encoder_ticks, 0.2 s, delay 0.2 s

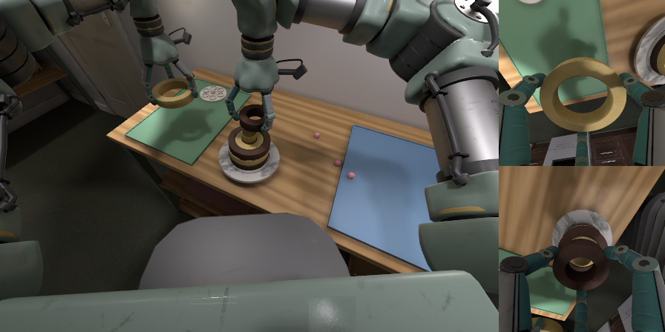R joints 104 18 -85 95 -118 122 72, 476 -39 204, 0 -1 -100, -81 58 0, 77, tips 0 -47 146, 40 22 146, -41 23 146. L joints 110 23 -107 61 -106 111 -106, 620 200 195, 0 0 -100, -26 -96 0, 118, tips 0 68 148, 58 -33 148, -58 -33 148. Torso joints 305. Base. Camera 100 -3 510, 58 -3 -81, -5 -100 0
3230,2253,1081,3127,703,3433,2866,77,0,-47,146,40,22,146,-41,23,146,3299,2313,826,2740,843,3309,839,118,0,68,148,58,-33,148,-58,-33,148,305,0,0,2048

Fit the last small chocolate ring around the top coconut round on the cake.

3198,2231,1078,3130,686,3407,2900,62,0,-41,146,29,17,145,-31,17,145,3300,2313,826,2741,843,3309,839,103,0,53,149,36,-21,149,-37,-22,149,305,0,0,2048
